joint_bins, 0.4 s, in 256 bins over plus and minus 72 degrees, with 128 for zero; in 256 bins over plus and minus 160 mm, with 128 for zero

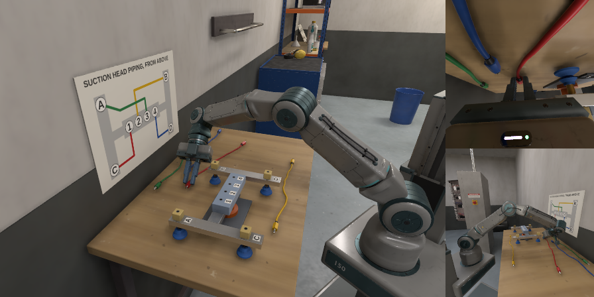R joints 60 49 -18 67 55 91 54, 413 -495 17, 57 46 -68, -64 77 -1, 14. Torso joints 387. Base. Camera 776 163 525, -54 -71 -46, -80 60 0

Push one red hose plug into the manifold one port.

128 115 129 135 129 123 116 0 128 128 128 128
